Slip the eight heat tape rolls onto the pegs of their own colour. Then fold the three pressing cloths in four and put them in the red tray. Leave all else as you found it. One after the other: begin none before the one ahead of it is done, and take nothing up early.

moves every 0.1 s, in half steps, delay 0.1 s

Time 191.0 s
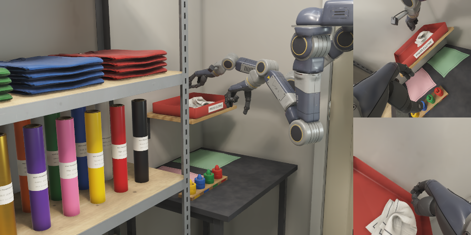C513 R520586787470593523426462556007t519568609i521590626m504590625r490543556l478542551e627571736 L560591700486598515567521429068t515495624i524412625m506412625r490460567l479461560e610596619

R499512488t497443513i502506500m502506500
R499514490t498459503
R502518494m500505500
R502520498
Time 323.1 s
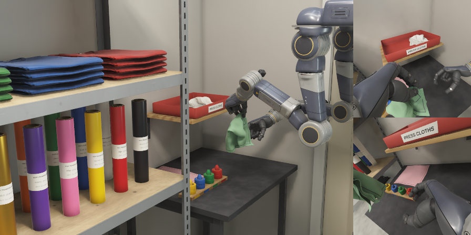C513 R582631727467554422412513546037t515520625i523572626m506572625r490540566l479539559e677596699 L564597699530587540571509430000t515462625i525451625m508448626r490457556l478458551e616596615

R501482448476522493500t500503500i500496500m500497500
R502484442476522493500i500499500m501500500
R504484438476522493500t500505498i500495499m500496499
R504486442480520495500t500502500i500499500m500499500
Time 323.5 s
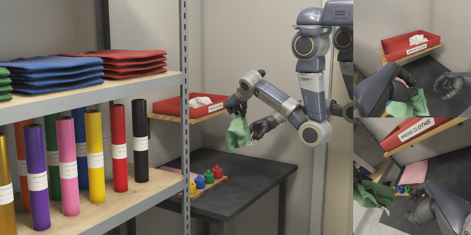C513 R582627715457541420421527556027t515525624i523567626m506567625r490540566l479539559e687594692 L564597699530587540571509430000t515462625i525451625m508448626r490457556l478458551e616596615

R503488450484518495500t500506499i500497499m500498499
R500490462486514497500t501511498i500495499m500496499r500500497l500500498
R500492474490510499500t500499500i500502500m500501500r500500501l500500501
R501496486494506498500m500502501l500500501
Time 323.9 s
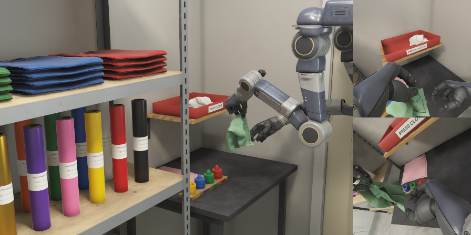C513 R581624705448533421430536561013t516534623i523562624m506563624r490540564l479539558e693592687 L564597699530587540571509430000t515462625i525451625m508448626r490457556l478458551e616596615

hold
hold
hold
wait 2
R502502500
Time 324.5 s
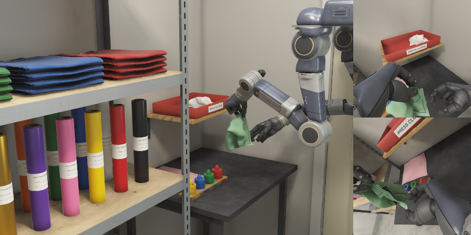C513 R581624704447532421431538562023t515528624i523567625m506566625r490540566l479539560e693592687 L564597699530587540571509430000t515462625i525451625m508448626r490457556l478458551e616596615

hold
hold
hold
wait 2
R498502492
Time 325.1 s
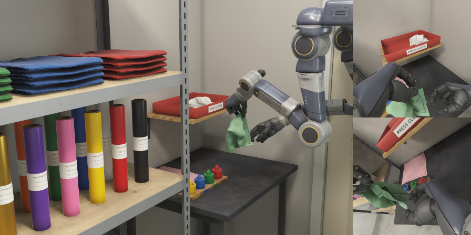C513 R581624704447532421431538562023t515528624i523567625m506566625r490540566l479539560e693592687 L564597699530587540571509430000t515462625i525451625m508448626r490457556l478458551e616596615

R493504484
R491504477
R488504475
R486506473
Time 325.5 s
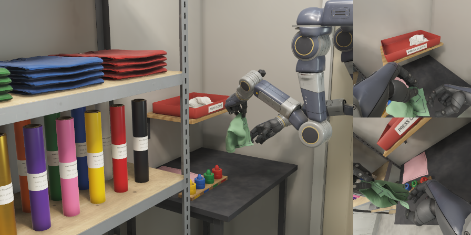C513 R579625701447532421431538562023t515528624i523567625m506566625r490540566l479539560e693592688 L564597699530587540571509430000t515462625i525451625m508448626r490457556l478458551e616596615

R486506473
R489502477
R491498485
hold
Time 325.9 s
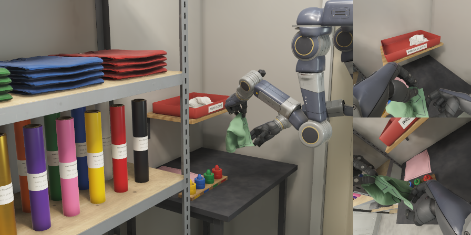C513 R576626696447532421431538562023t515528624i523567625m506566625r490540566l479539560e693592689 L564597699530587540571509430000t515462625i525451625m508448626r490457556l478458551e616596615

hold
hold
Rt500504500i500496500m500496500
R500500500
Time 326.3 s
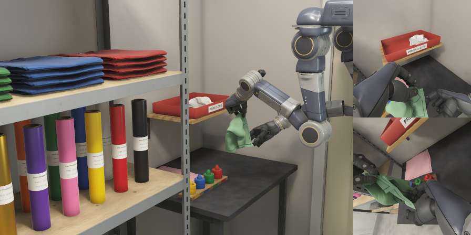C513 R576626695447532421431538562023t515528624i523566625m506566625r490540566l479539560e693592689 L564597699530587540571509430000t515462625i525451625m508448626r490457556l478458551e616596615

R498500500i500496500m500495500
R496498502t500503500i500496500m500495500
R496500502i500496500m500495500
R496502502t500503500i500496500m500495500
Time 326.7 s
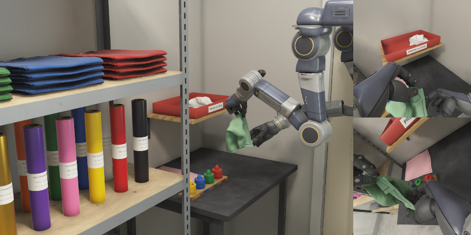C513 R575626696447532421431538562012t515533624i523561625m506559625r490540566l479539560e692593690 L564597699530587540571509430000t515462625i525451625m508448626r490457556l478458551e616596615

Rt500503500i500496500m500495500
R500500500t500503500i500496500m500495500
Rt500503500i500495500m500495500
Rt499503500i500495500m500495500
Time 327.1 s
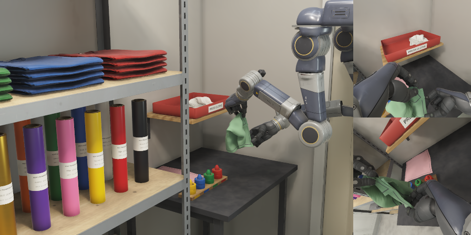C513 R574626696447532421431538562003t516536624i523556625m506553625r490540566l479539560e692593690 L564597699530587540571509430000t515462625i525451625m508448626r490457556l478458551e616596615

Rt499503500i500495500m500495500
Rt500504500i500495499m500495499
Rt500506500i500494499m500496499
Rt500504499i499497499
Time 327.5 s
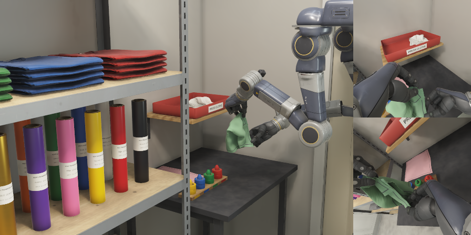C513 R574626696447532421431538562000t515536625i524551626m507550626r490540566l479539560e692593690 L564597699530587540571509430000t515462625i525451625m508448626r490457556l478458551e616596615

Rt501512496i498494498m499493497r500500498l500500499
Rt501519493i497491496m498489494r500500497l501500497
Rt502522492i497490496m498488494
Rr500500497l501501497
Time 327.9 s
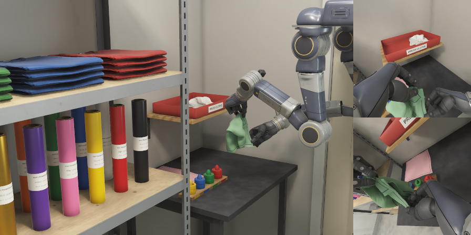C513 R574626696447532421431538562000t515536625i524550625m504549627r490540564l479539557e692593690 L564597699530587540571509430000t515462625i525451625m508448626r490457556l478458551e616596615

Rr500500497
Rr500500497l500500498
Rr500500497l500500498
R504496502502498500500l500500498 L502500498502500498500
R509488511508496500500r500501497l500501498
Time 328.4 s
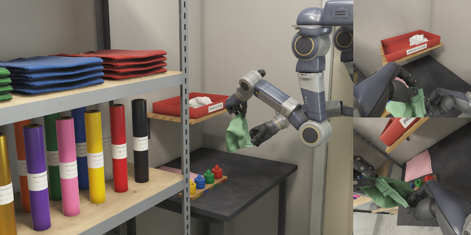C513 R574626696448532421431538561000t515536625i524550626m504549627r491540559l479540554e692593690 L564597699530586541571509430000t515462625i525451625m508448626r490457556l478458551e616596615

R515476523514494501500l500501498 L500504498504500498500
R522466531520492501500 L500506498506500496500
R522460535524490501500r499501499l500501499 L500508496506500494500
R518458533524490501500l500501499 L502506496506500494500
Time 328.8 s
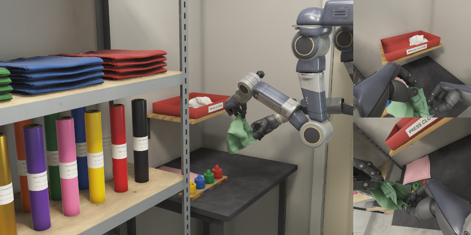C513 R578620703452543424427529562000t515536625i524550626m504549627r490541557l479541552e692593689 L564599698533584544571508430000t515462625i525451625m508448626r490457556l478458551e617596614

R512460527526490498500r499501499 L502506498506500494500
R507460524526490498500r500501499 L500504498504500494500
R503460522526492498500r500502499 L500504496504500494500
R501460520526492496500 L502504496506500496500
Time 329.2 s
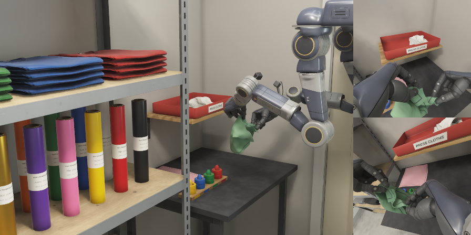C513 R580612709457558431423518562000t515536625i524550626m504549627r490542556l478542551e690593691 L564600698537580546571507430000t515462625i525451625m508448626r490457556l478458551e618596614

R501460518526492496500 L502506494506500494500
R501458514526494498500 L500504496506502494500
R498456508526494498500 L500504496504502494500
R494454500526496496500 L500504496504500494500
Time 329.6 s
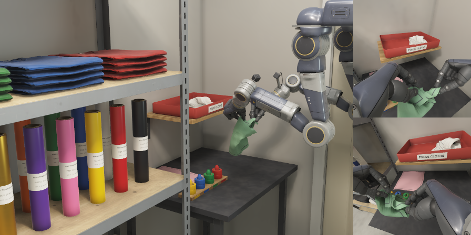C513 R580604713462572441421508560000t515536625i524550626m504549627r490543556l478542551e686595695 L564601698541577549571507430000t515462625i525451625m508448626r490457556l478458551e619596614

R490452497526498496500 L500504496506500494500
R490450493528498498500 L500506496506500494500
R492452493526500498500 L500506496504500494500
R494458494522500499500 L500504496504500496500
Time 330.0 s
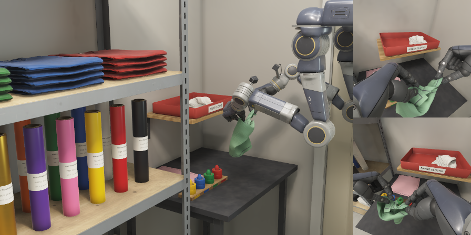C513 R578594712465583457420498560000t515536625i524550626m504549627r490543556l478542551e680596701 L563602697545573551571505430000t515462625i525451625m508448626r490457556l478458551e619596614

R494464494520500499500 L502502498504500496500
R496472494516500499500 L504502500
R498482496510500499500 L502504498502502498500
R500492498 L502502498
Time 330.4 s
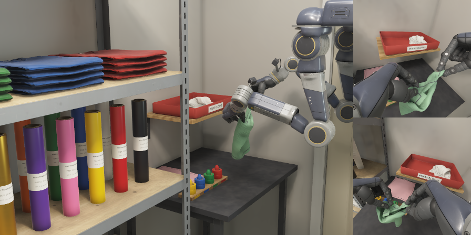C513 R577588712466588467420492560000t515536625i524550626m504549627r490543556l478542551e675596705 L563603697547571553571505430000t515462625i525451625m508448626r490457556l478458551e620596614

hold
hold
hold
hold
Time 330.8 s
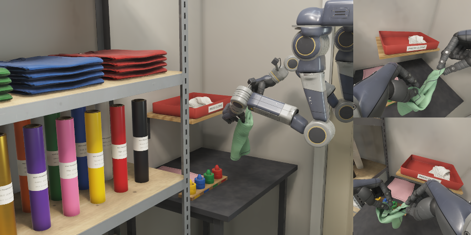C513 R576588712466588467420491560000t515536625i524550626m504549627r490543556l478542551e674596705 L563603697547571553571505430000t515462625i525451625m508448626r490457556l478458551e619596614

hold
R502498498
hold
hold
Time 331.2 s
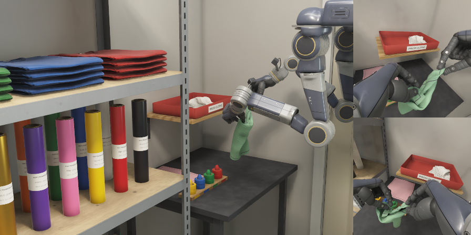C513 R576588712466588467420491560000t515536625i524550626m504549627r490543556l478542551e674596705 L563603697547571553571505430000t515462625i525451625m508448626r490457556l478458551e619596614

hold
hold
hold
hold
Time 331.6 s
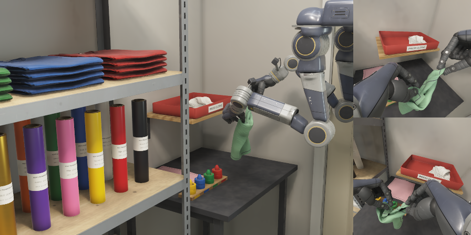C513 R576588712466588467420491560000t515536625i524550626m504549627r490543556l478542551e674596705 L563603697547571553571505430000t515462625i525451625m508448626r490457556l478458551e619596614

hold
hold
hold
hold
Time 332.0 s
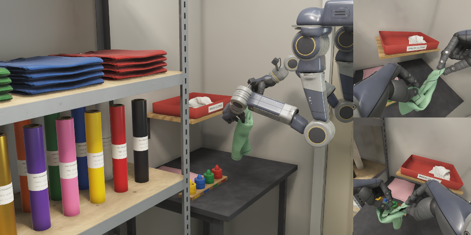C513 R576588712466588467420491560000t515536625i524550626m504549627r490543556l478542551e674596705 L563603697547571553571505430000t515462625i525451625m508448626r490457556l478458551e619596614

hold
hold
hold
hold
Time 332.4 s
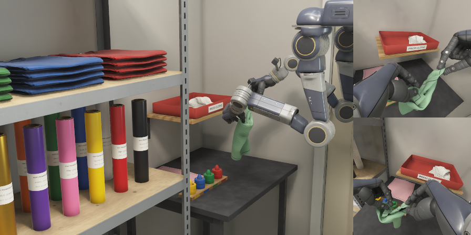C513 R576588712466588467420491560000t515536625i524550626m504549627r490543556l478542551e674596705 L563603697547571553571505430000t515462625i525451625m508448626r490457556l478458551e619596614

hold
hold
hold
hold
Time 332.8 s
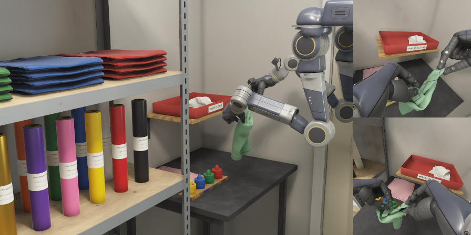C513 R576588712466588467420491560000t515536625i524550626m504549627r490543556l478542551e674596705 L563603697547571553571505430000t515462625i525451625m508448626r490457556l478458551e619596614

hold
hold
hold
hold
hold
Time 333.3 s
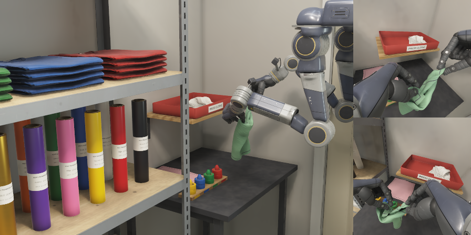C513 R576588712466588467420491560000t515536625i524550626m504549627r490543556l478542551e674596705 L563603697547571553571505430000t515462625i525451625m508448626r490457556l478458551e619596614

hold
R502498500 L500494494t502479492i496507497m498509495r500500501
R504494500502500500500 L497488490t501498498i500492501m499492499r500502503l500500502
R504490500502500502500 L493484484t500520500i500473502m499475500r500501505l501503505
R502488498 L489482479500500498500t500529500i500469500m499471499r500501505l501504506
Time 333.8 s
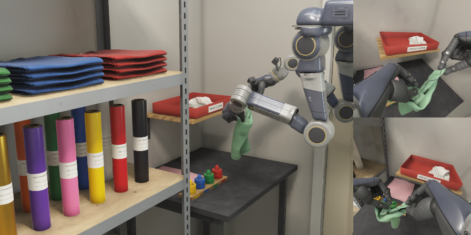C513 R577587712465588468420490560000t515536625i524550626m504549627r490543556l478542551e674596705 L562601695547571553571505430011t515465624i525440627m507438626r490459559l478459553e619596615

R504488500502500502500 L486482475502500496500t500527500m499478499l501502506
R504488500502500504500 L486484475502500494500t500513499i499488498m500490499r500500502
R504488500 L486486475502500492500r500500502
R506486500502500502500 L486486475502500492500i500498500r500500502
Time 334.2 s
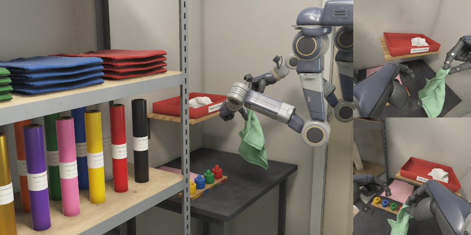C513 R577584712464588468420488559000t515536625i524550626m504549627r490543556l478542551e674596705 L559597690550568554571503430059t515490624i524416625m506416625r490459563l479461559e616596617

R504488500502500502500 L489488477502500494500r500500502
R502490500502500502500 L491490481502500494500
R504490500 L493492486r500501501
R504492500500500502500 L495494488502500496500r500501501
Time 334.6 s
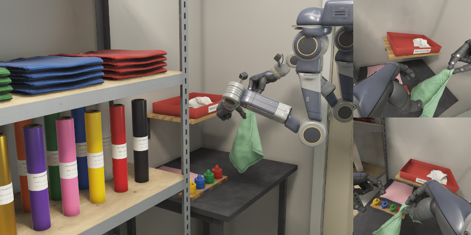C513 R577582712463588470421487559000t515536625i524550626m504549627r490543556l478542551e673596706 L556595686553565554571500430060t515491624i524416626m506416625r490459565l479461559e614596619

hold
hold
L502498500
hold
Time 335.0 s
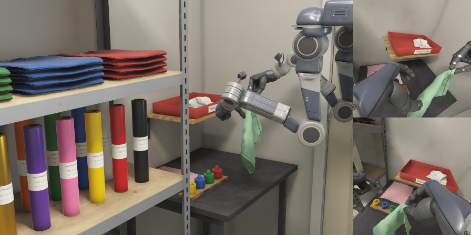C513 R577582713462587470421486559000t515536625i524550626m504549627r490543556l478542551e673596706 L556595685554564555571500430060t515491624i524416626m506416625r490460566l479461559e613596619

hold
hold
hold
hold
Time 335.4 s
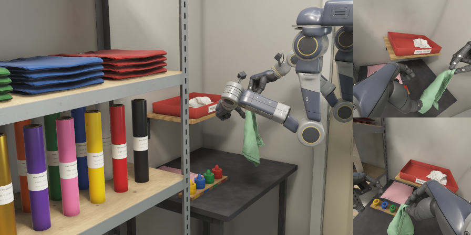C513 R577582713462587470421486559000t515536625i524550626m504549627r490543556l478542551e673596706 L556595685554564555571500430060t515491624i524416626m506416625r490460566l479461559e613596619

hold
hold
hold
hold
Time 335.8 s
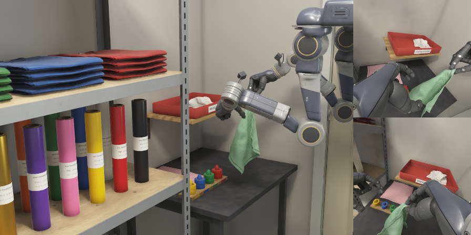C513 R577582713462587470421486559000t515536625i524550626m504549627r490543556l478542551e673596706 L556595685554564555571500430060t515491624i524416626m506416625r490460566l479461559e613596619

hold
hold
hold
hold
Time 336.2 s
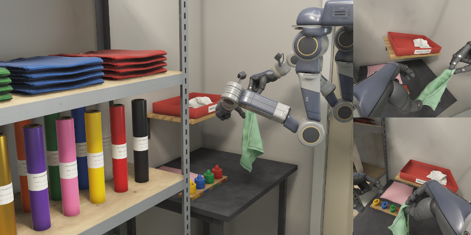C513 R577582713462587470421486559000t515536625i524550626m504549627r490543556l478542551e673596706 L556595685554564555571500430060t515491624i524416626m506416625r490460566l479461559e613596619

hold
hold
hold
hold
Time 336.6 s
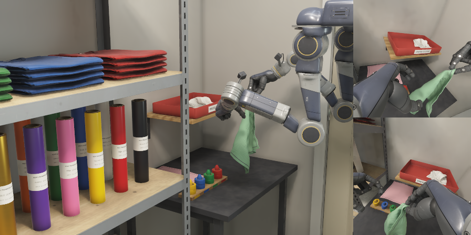C513 R577582713462587470421486559000t515536625i524550626m504549627r490543556l478542551e673596706 L556595685554564555571500430060t515491624i524416626m506416625r490460566l479461559e613596619

hold
hold
hold
hold
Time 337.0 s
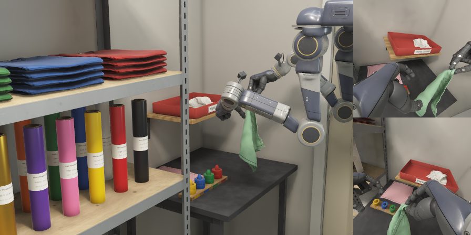C513 R577582713462587470421486559000t515536625i524550626m504549627r490543556l478542551e673596706 L556595685554564555571500430060t515491624i524416626m506416625r490460566l479461559e613596619

hold
hold
hold
hold
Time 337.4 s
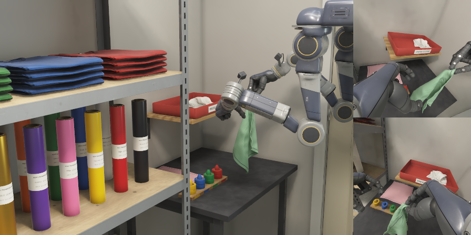C513 R577582713462587470421486559000t515536625i524550626m504549627r490543556l478542551e673596706 L556595685554564555571500430060t515491624i524416626m506416625r490460566l479461559e613596619

hold
hold
hold
hold
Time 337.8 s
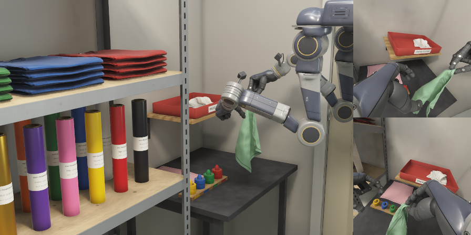C513 R577582713462587470421486559000t515536625i524550626m504549627r490543556l478542551e673596706 L556595685554564555571500430060t515491624i524416626m506416625r490460566l479461559e613596619

hold
hold
hold
hold
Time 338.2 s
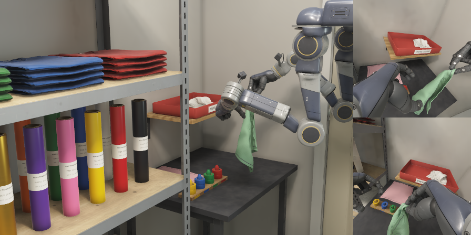C513 R577582713462587470421486559000t515536625i524550626m504549627r490543556l478542551e673596706 L556595685554564555571500430060t515491624i524416626m506416625r490460566l479461559e613596619

hold
hold
hold
hold
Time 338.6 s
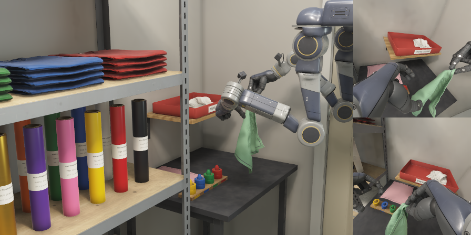C513 R577582713462587470421486559000t515536625i524550626m504549627r490543556l478542551e673596706 L556595685554564555571500430060t515491624i524416626m506416625r490460566l479461559e613596619

hold
hold
hold
hold
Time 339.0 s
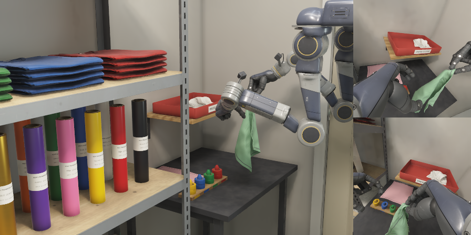C513 R577582713462587470421486559000t515536625i524550626m504549627r490543556l478542551e673596706 L556595685554564555571500430060t515491624i524416626m506416625r490460566l479461559e613596619

hold
hold
hold
hold
